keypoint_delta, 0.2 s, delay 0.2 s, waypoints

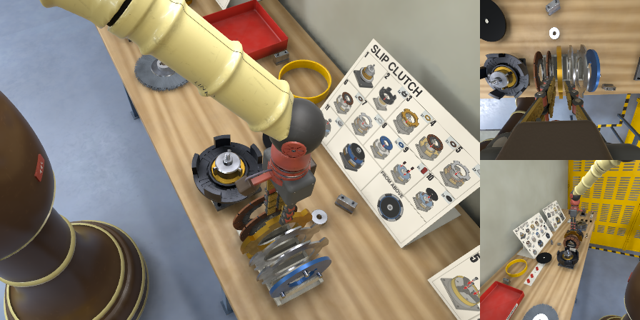R 77 748 356, 0 100 0, 46 0 -89, 21. Base. Camera 962, 0 84 54, 100 0 0

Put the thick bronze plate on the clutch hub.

R500506500498500504502500496 B500500500
